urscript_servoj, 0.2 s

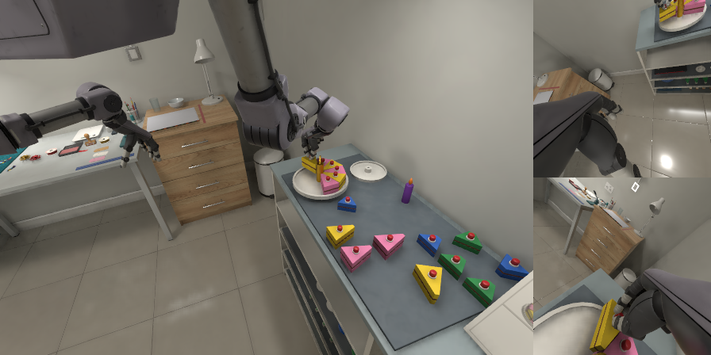R joints 16 -5 67 29 -61 -63, 525 -143 110, 4 1 -100, 60 80 3, 4, tips 16 37 124, 21 55 125, 5 57 126, -12 43 56, -28 40 51. L joints -46 13 135 6 -72 6, 167 305 212, -33 4 -94, -94 5 34, 96, tips 15 12 123, 26 -105 124, 5 -106 125, -16 -106 122, -40 -102 103. Torso joints 718. Base. Camera -237 -426 604, 68 44 -58, 47 -88 -11
servoj([0.2851, -0.0796, 1.1752, 0.4997, -1.0584, -1.0960]) # right
rq_move(244) # right
set_thumb([0.016, 0.037, 0.124]) # right
set_index([0.021, 0.055, 0.125]) # right
set_middle([0.005, 0.057, 0.126]) # right
set_ring([-0.012, 0.043, 0.056]) # right
set_little([-0.028, 0.040, 0.051]) # right
servoj([-0.8012, 0.2205, 2.3623, 0.0996, -1.2499, 0.1006]) # left
rq_move(0) # left
set_thumb([0.015, 0.012, 0.123]) # left
set_index([0.026, -0.105, 0.124]) # left
set_middle([0.005, -0.106, 0.125]) # left
set_ring([-0.016, -0.106, 0.122]) # left
set_little([-0.040, -0.102, 0.103]) # left
set_torso([0.718])
set_base([0.000, 0.000, 0.0000])

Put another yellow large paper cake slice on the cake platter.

servoj([0.2864, -0.0711, 1.1455, 0.5169, -1.0339, -1.1152]) # right
rq_move(255) # right
set_thumb([0.016, 0.048, 0.120]) # right
set_index([0.021, 0.050, 0.123]) # right
set_middle([0.005, 0.050, 0.123]) # right
set_ring([-0.012, 0.042, 0.055]) # right
set_little([-0.027, 0.040, 0.051]) # right
